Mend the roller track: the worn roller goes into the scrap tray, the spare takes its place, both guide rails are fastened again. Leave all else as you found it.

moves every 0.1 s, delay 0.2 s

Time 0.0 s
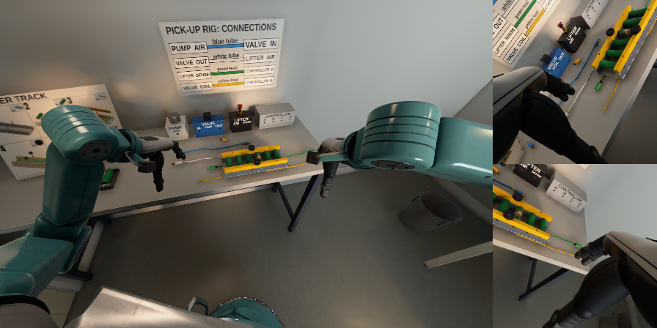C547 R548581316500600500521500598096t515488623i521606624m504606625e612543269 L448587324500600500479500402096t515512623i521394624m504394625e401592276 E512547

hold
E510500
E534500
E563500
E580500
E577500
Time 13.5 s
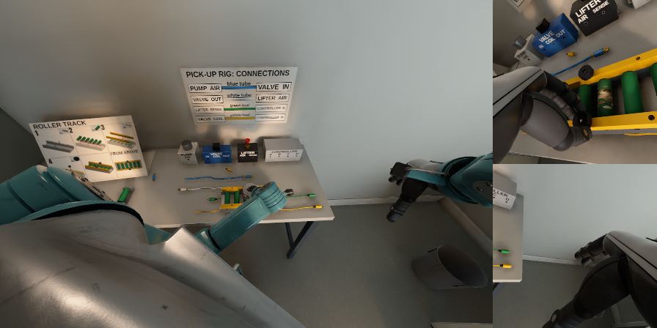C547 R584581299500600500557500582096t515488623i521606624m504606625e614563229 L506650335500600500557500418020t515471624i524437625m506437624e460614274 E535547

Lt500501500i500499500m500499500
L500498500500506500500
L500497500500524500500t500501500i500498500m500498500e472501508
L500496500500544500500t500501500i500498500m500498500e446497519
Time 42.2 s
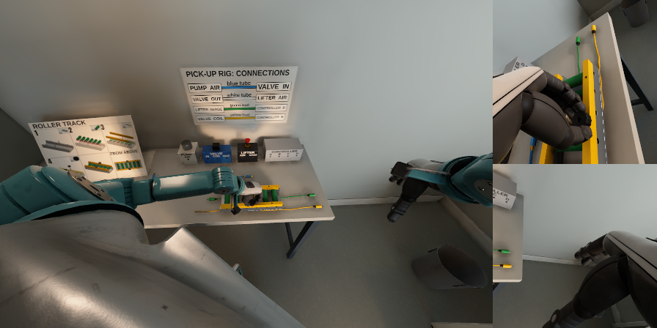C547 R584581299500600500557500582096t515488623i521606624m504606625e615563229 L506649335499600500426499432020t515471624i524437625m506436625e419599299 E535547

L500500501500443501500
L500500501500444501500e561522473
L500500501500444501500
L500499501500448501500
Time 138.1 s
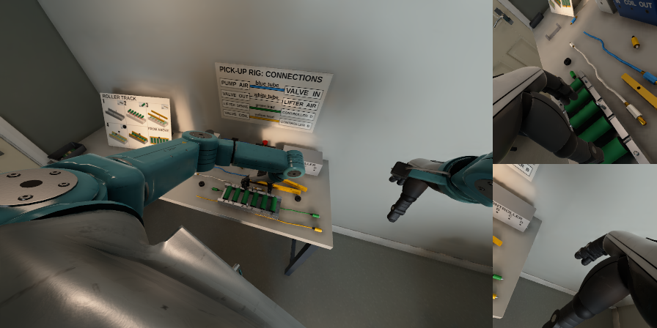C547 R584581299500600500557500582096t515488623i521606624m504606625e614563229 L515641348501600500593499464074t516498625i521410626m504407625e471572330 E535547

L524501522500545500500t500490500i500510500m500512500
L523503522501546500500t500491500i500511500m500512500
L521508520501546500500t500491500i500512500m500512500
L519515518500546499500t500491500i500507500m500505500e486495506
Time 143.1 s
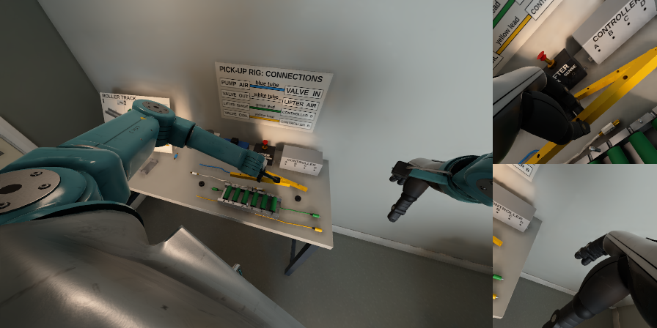C547 R584580299500600500557500582096t515488623i521606624m504606625e615563229 L511639356501600501474501403008t515464624i520442625m504442626e438559336 E535547

L498509499
Lt500485495i500509497
L500500500
hold
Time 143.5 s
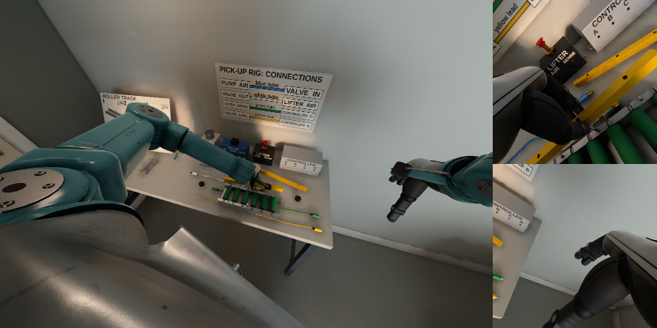C547 R584581299500600500557500582096t515488623i521606624m504606625e614563229 L508644355500600500474500403008t515464624i520442625m504442626e437560336 E535547

hold
L500502500501503501500
L501504500502505502500
L501505500502504502500
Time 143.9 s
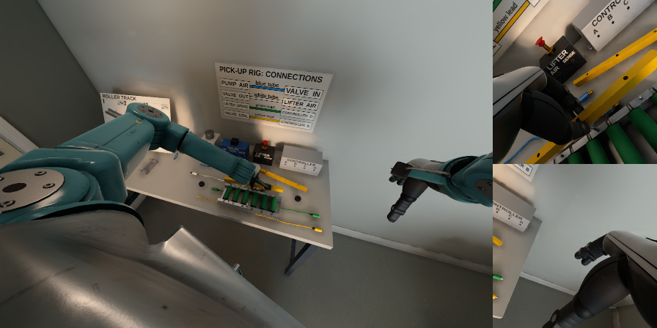C547 R584581299500600500557500582096t515488623i521606624m504606625e614563229 L508644355500600500474500404008t515464624i521441625m504441626e437560336 E535547

L501505500
L500505500
L500505500
L500506500
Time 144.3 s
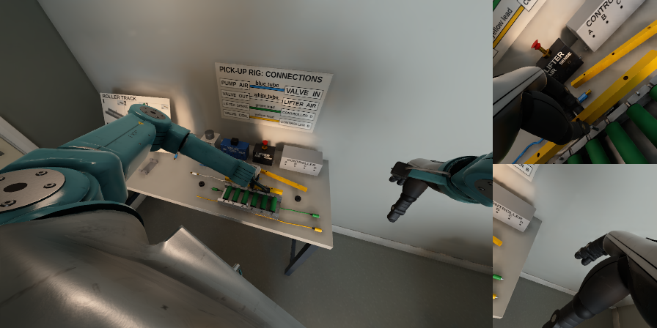C547 R584581299500600500557500582096t515488623i521606624m504606625e614563229 L508646355498600502469502405008t515464624i521441625m504441626e438561336 E535547

L500506500
L500505500
L500505500
L500505500
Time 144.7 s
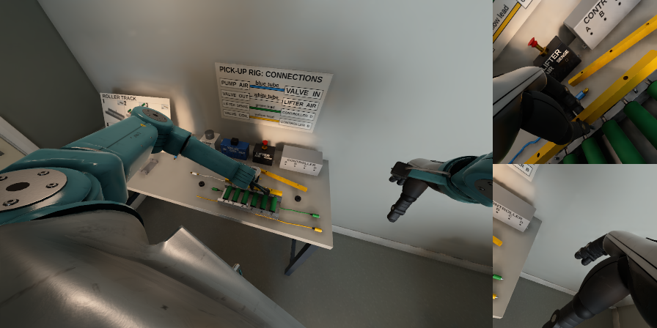C547 R584581299500600500557500582096t515488623i521606624m504606625e614563229 L508649355498600502469502405008t515464624i521441625m504441626e439563335 E535547

L500505500
L500503500
hold
hold
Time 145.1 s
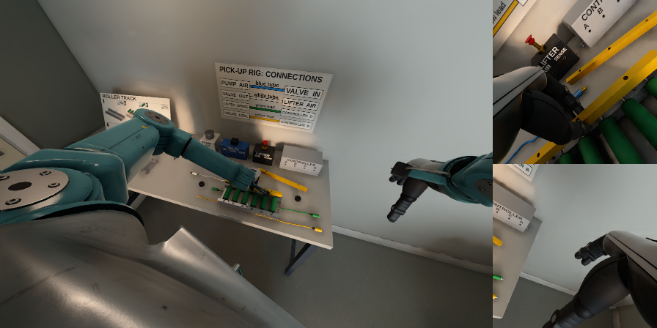C547 R584581299500600500557500582096t515488623i521606624m504606625e614563229 L508651355498600503469502405008t515464624i521441625m504441626e440564335 E535547

hold
L500501500500499499500
L500502499t499486495m501506497
L500503500
L500503500
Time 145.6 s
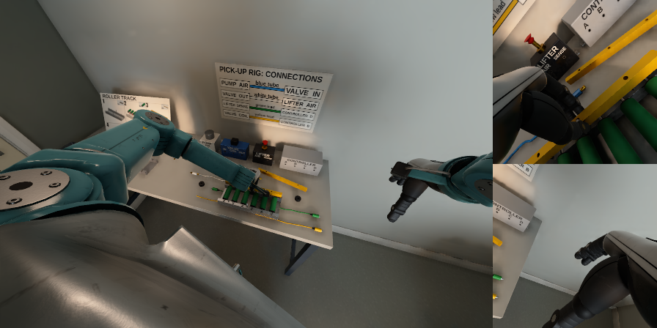C547 R584581299500600500557500582096t515488623i521606624m504606625e614563229 L508652355499600502470502405008t515464624i521441625m504441626e439564335 E535547

L500504500
L500504500501500500500
L500503500503500500500
L500502500503500499500
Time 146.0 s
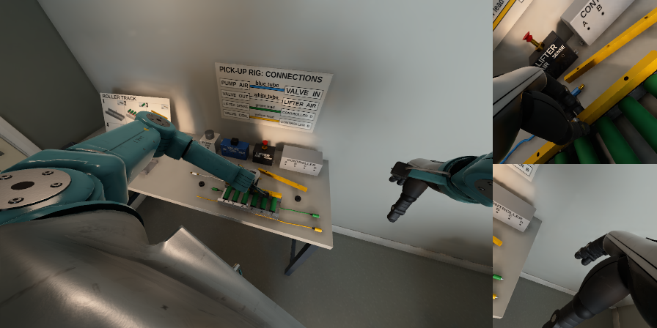C547 R584581299500600500557500582096t515488623i521606624m504606625e614563229 L508653355499600503470503405008t514465624i521442625m504442625e440565335 E535547

L500503500
hold
L500501501
hold
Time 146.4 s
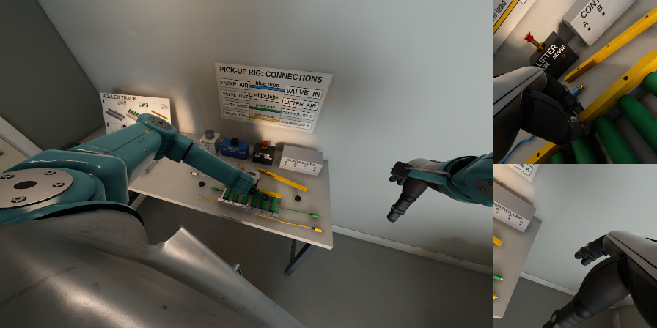C547 R584581299500600500557500582096t515488623i521606624m504606625e614563229 L508654355500600506470505405008t514465624i521442625m504442625e440566334 E535547

hold
Lt500493498i500504499m500503499
Lt500499500i500500501m500500501
L500500500t500501500i500499500m500499500
Lt500501500i500498500m500498500
Lt500502499i500498499m500498499
Lt500502500i500497500m500497500
Lt500507500i500494500m500494500
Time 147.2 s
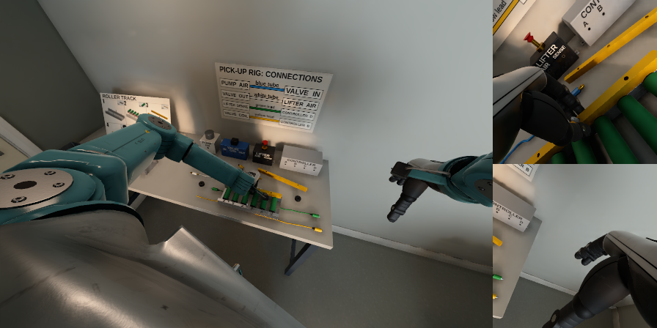C547 R584581299500600500557500582096t515488623i521606624m504606625e614563229 L508654355500600506470505405013t515467625i521440625m504440626e440566334 E535547

Lt500505500
hold
hold
L500495500
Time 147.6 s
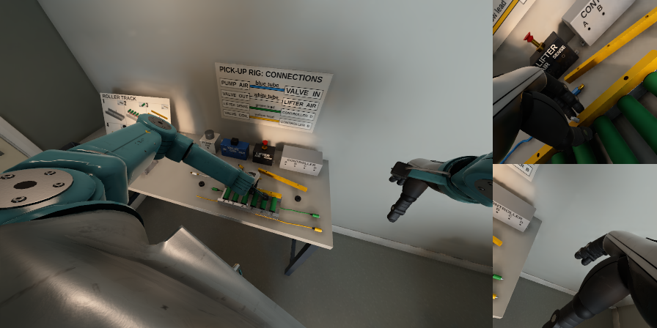C547 R584581299500600500557500582096t515488623i521606624m504606625e614563229 L508654355500600506470505405024t514473624i521434625m504434626e440566334 E535547

L500485500e498489504
L505475503500501500500
L513469508500503500500
L527472515499505500500
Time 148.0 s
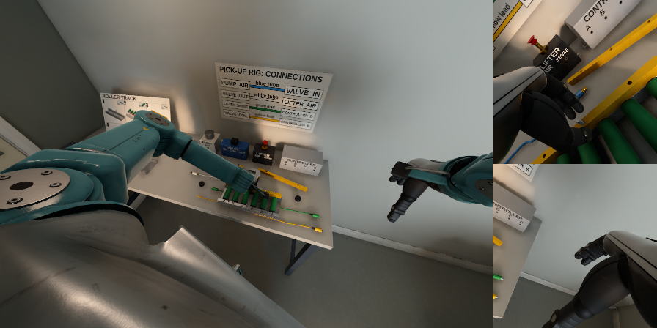C547 R584580299500600500557500582096t515488623i521606624m504606625e614563229 L509648355500600506470505405024t514473624i521434625m504434626e439562336 E535547

L542483523498506501500
L552493528498507501500e544495504
L554498530498508500500e548497501
L550504527498508499500e548503497
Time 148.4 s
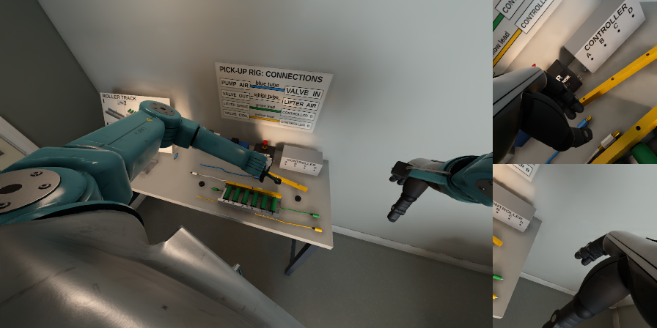C547 R584581299500600500557500582096t515488623i521606624m504606625e614563229 L525641364499600503462503408024t514473624i521434625m504434626e450559338 E535547

L542513523498507499500
L531521517499505500500
L518527510500504500500
L508528504
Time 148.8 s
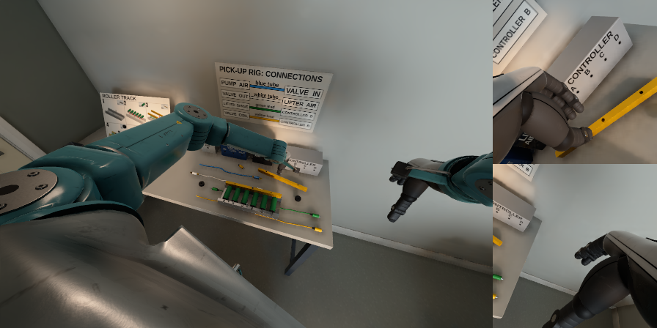C547 R584580299500600500557500582096t515488623i521606624m504606625e614563229 L543645374499600500453500412024t514473624i521434625m504434626e469562335 E535547

L501524502500501499500
L499516500
L499507500
hold
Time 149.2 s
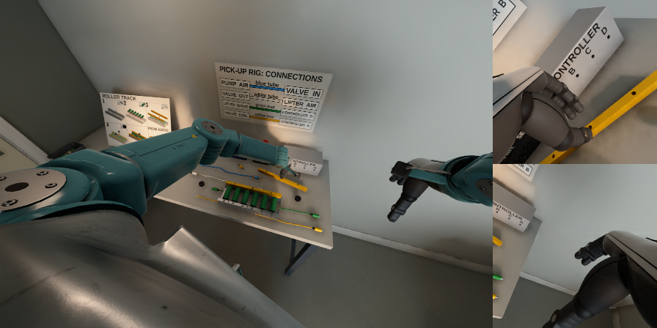C547 R584580299500600500557500582096t515488623i521606624m504606625e614563229 L545654375500600500450500413024t514473624i521434625m504434626e475568331 E535547

hold
hold
L500508501500499500500
L500516501500497500500
L500517500
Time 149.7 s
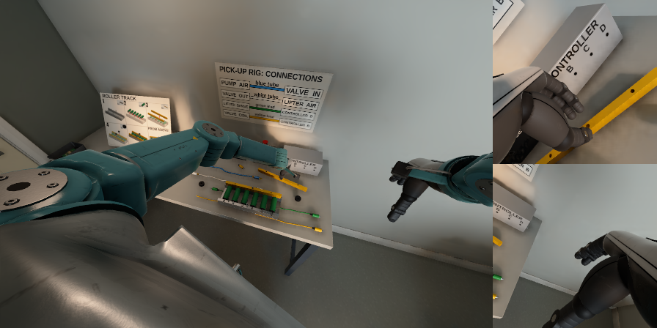C547 R584580299500600500557500582096t515488623i521606624m504606625e614563229 L545656376500600500451500413024t514473624i521434625m504434626e476570330 E535547

L500513500
L500508501
L500503500
hold
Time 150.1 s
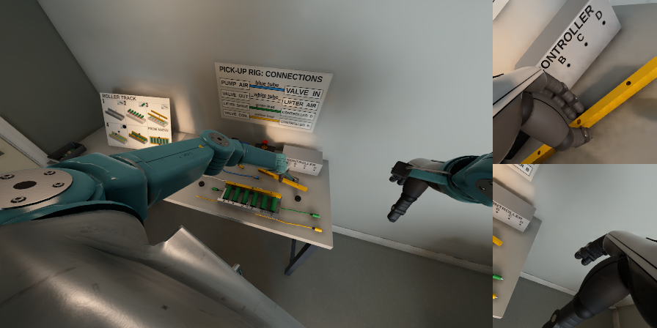C547 R584580299500600500557500582096t515488623i521606624m504606625e614563229 L545662376500600500453500412024t514473624i521434625m504434626e479574326 E535547

hold
Lt501496500i500503500m500503500
Lt501494500i500505500m500506500
Li500505500
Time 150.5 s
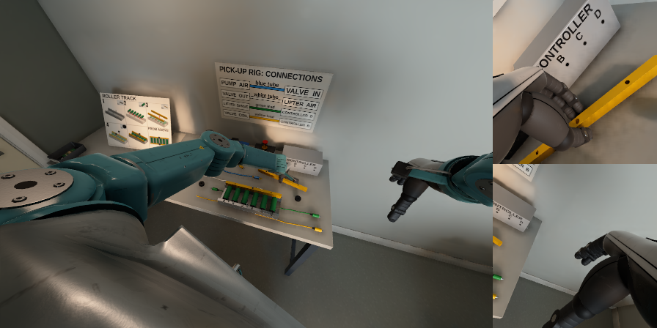C547 R584580299500600500557500582096t515488623i521606624m504606625e614563229 L545662376500600500453500412023t515472624i521434625m504434626e479574327 E535547

Lt500496500i500505500m500506500
L500501500t500496500i500505500m500506500
Lt500496500i500506500m500506499
Lt500501500i500506500m500500499
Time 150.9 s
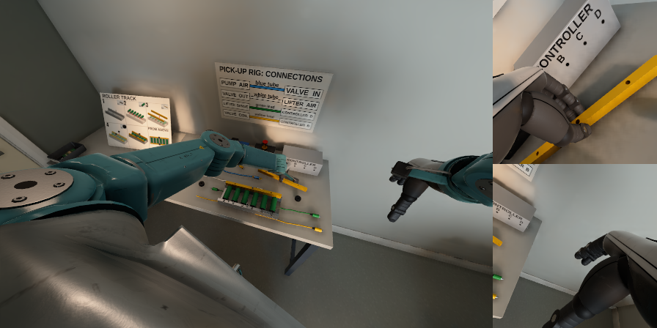C547 R584580299500600500557500582096t515488623i521606624m504606625e614563229 L545662376500600500453500412011t515467625i521441626m504441626e479574326 E535547

Lt500494498i500503498m500503498
L500501500t501488496i500505497m500504498
Lt501483494i499507496m500505498
Li499508497m500505498
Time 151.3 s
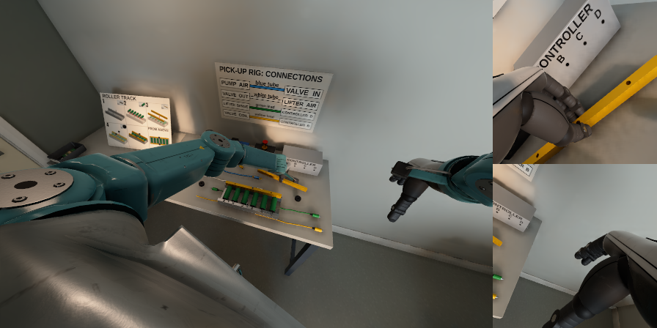C547 R584580299500600500557500582096t515488623i521606624m504606625e614563229 L545662376500600500453500412009t515467624i521443625m504442625e479574326 E535547

Lt501486495
Li500509497
Lt501486496
hold
L500498500
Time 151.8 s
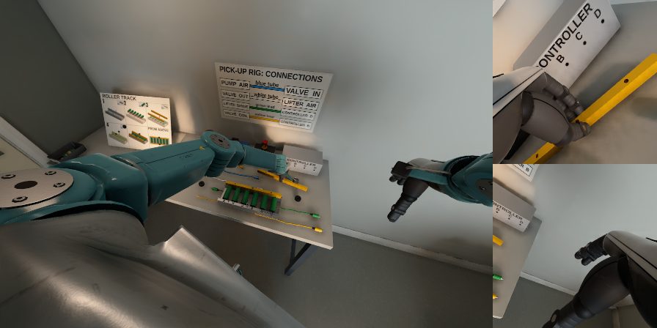C547 R584580299500600500557500582096t515488623i521606624m504606625e614563229 L545662376500600500453500412008t515465624i521442625m504442625e479574326 E535547

L500490500
L500480501e492484511
L501469500e489477515
L498462498e483474517
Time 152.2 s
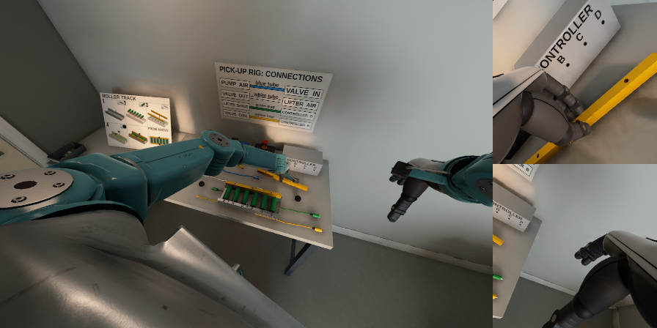C547 R584580299500600500557500582096t515488623i521606624m504606625e614563229 L545659376500600500453500412008t515465624i521442625m504442625e477571329 E535547

L491458491500498500500e474472519
L481460482500496500500
L469474471499495501500
L461489463499494501500
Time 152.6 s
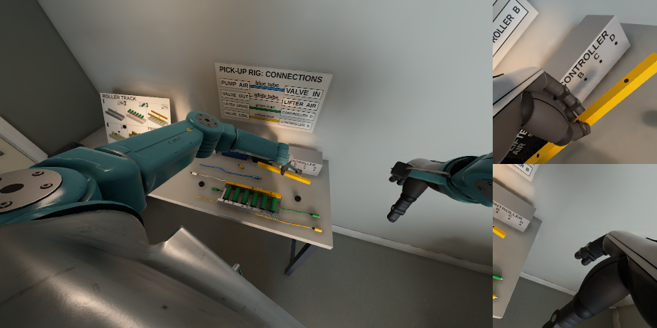C547 R584581299500600500557500582096t515488623i521606624m504606625e614563229 L542643373501600501454501411008t515465624i521442625m504442625e466559336 E535547

L457498458499493500500e461497503
L457501458499493500500e465499500
L458501459499493500500e468502498
L460501460499493501500e471504497
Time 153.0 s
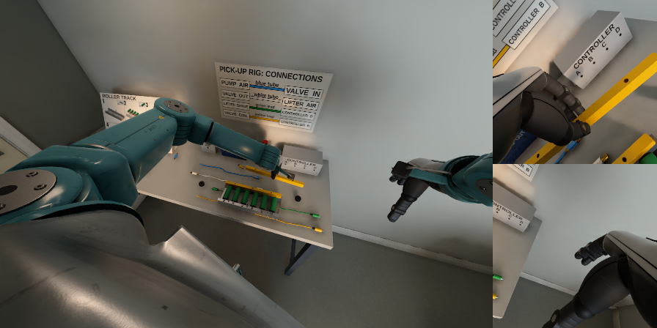C547 R584580299500600500557500582096t515488623i521606624m504606625e614563229 L526638357501600500463501407008t515465624i521442625m504442625e449557338 E535547

L463502464499494501500e475504496
L468503469500496501500e479505495
L473506474500497501500e484506495
L479509479499497500500e489506496
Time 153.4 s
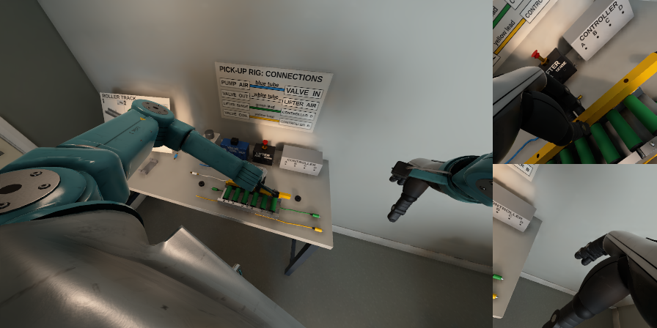C547 R584580299500600500557500582096t515488623i521606624m504606625e614563229 L510638341501600500471500404008t515465624i521442625m504442625e437559336 E535547

L488513488
L495514496
L499509499500500501500
hold
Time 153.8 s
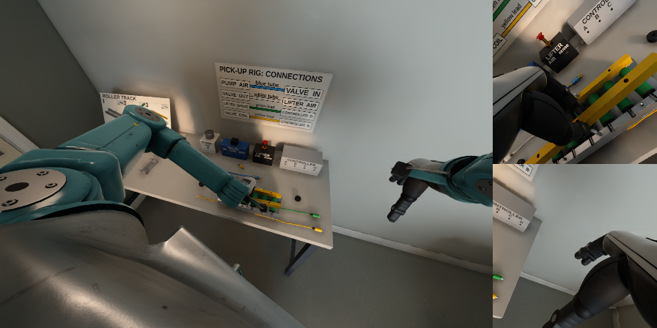C547 R584580299500600500557500582096t515488623i521606624m504606625e614563229 L502643334501600500474500403008t515465624i521442625m504442625e435562335 E535547

hold
hold
L500501500500501500500
L501503501501503501500
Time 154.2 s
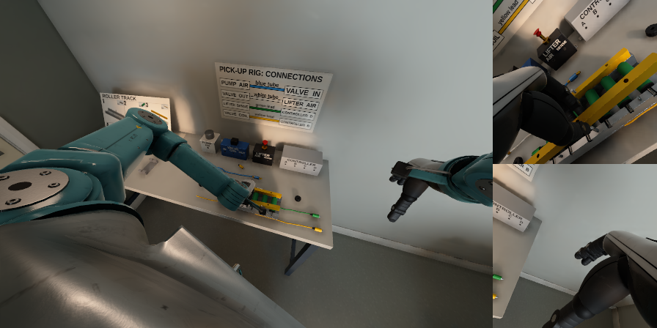C547 R584580299500600500557500582096t515488623i521606624m504606625e614563229 L502644334500600500474500403008t515465624i521442625m504442625e435563335 E535547

L500505501501503502500
L500505500
L500505500
L500505500
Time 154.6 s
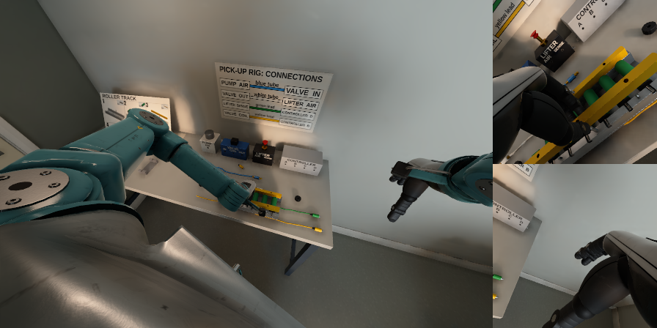C547 R584580299500600500557500582096t515488623i521606624m504606625e614563229 L502646334498600501471500404008t515465624i521442625m504442625e436563335 E535547

L500505500
L500505500
L500505500
L500505500
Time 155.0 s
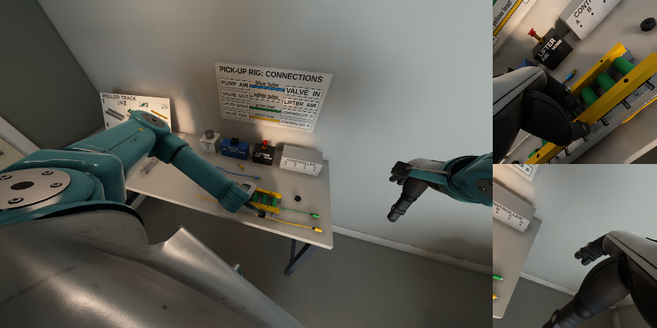C547 R584580299500600500557500582096t515488623i521606624m504606625e614563229 L502648334498600501472500404008t515465624i521442625m504442625e436564334 E535547

L500505500
L500505500
L500504500
hold
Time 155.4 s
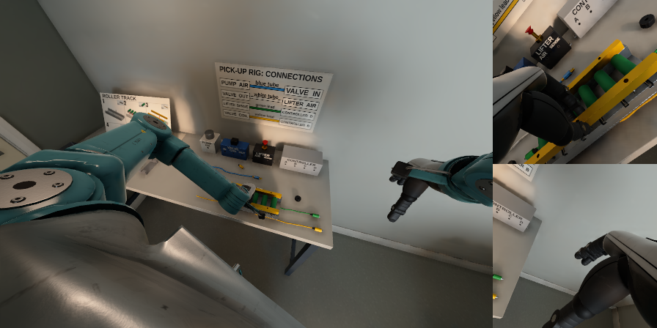C547 R584580299500600500557500582096t515488623i521606624m504606625e614563229 L502650334498600501472500404008t515465624i521442625m504442625e437566334 E535547

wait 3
L500501500
L500502500
L501503500
L500504500
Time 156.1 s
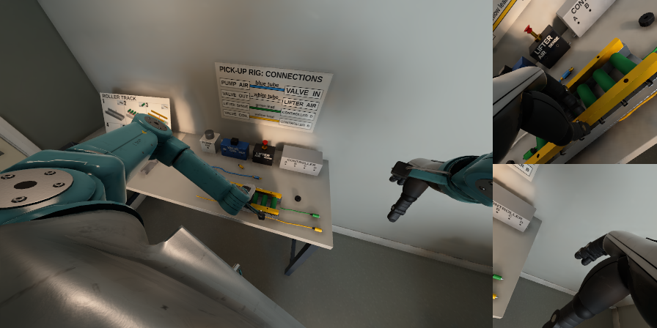C547 R584580299500600500557500582096t515488623i521606624m504606625e614563229 L502651334498600501472500404008t515465624i521442625m504442625e437566334 E535547

L500504500
L500503499499500501500
L500502499
L500502500
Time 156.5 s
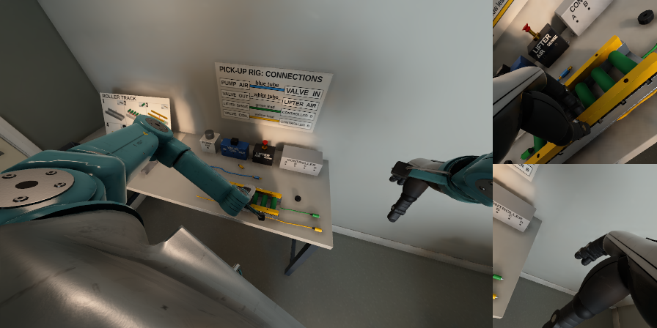C547 R584580299500600500557500582096t515488623i521606624m504606625e614563229 L502653334498600500472500404008t515465624i521443625m504442625e438567334 E535547

L500503500
L500503499
hold
hold
